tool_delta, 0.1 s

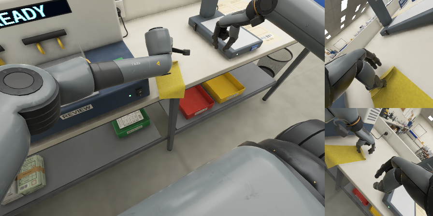R 217 359 518, 0 100 -1, -68 1 73, 4, tips 17 32 124, 25 61 125, 6 44 75, -13 40 67. L 20 450 566, 3 98 20, -9 21 -97, 45, tips 17 -16 123, 26 -78 125, 6 -78 124, -13 -40 66. Head -28 56. Camera 1276, 0 83 56, 100 0 0

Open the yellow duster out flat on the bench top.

R500500501500500500501t500499500i500500500m500500500r500500499 L500501501499500502496t500497500i500503500m500503500r500499500 E501500
